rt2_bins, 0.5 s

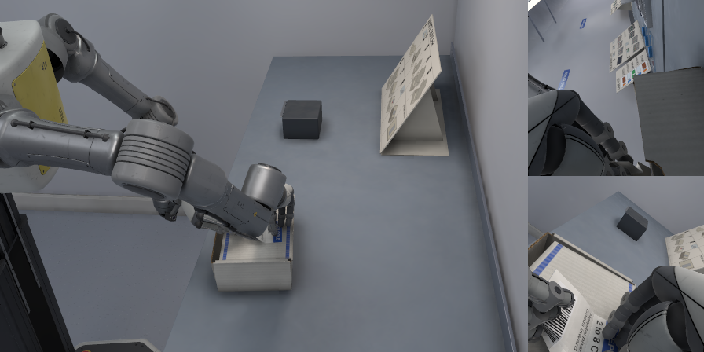R 593 -70 101, 1 6 -100, 23 97 6, 12, tips 16 37 134, 24 64 135, 7 65 135, -11 65 131. L 508 -78 116, 93 -14 -33, 3 95 -31, 0, tips 17 -44 134, 26 -57 136, 6 -49 134, -11 -53 131. Base. Camera 631 -1181 988, -4 83 -56, 100 -1 -8

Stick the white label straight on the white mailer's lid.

0 128 128 127 128 128 128 245 128 133 127 128 125 127 128 127 128 128 124 128 103 128 130 128 128 128 184 125 145 129 128 119 127 128 112 129 128 115 128 128 128 128
